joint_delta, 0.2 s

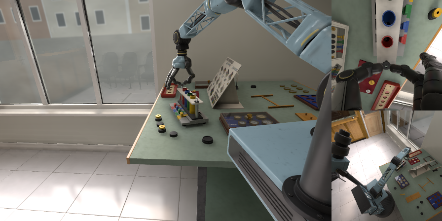R joints -7 54 14 61 -12 66 -74, 896 216 150, -1 2 -100, -8 100 2, 15, tips 0 -21 158, 30 95 176, 0 17 160, -30 95 176. Torso joints 528. Base. Camera -233 431 441, 92 -9 -38, -11 -99 -5

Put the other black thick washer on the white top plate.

R500502500501500497500485t500504498i500500500m500493497r500500499
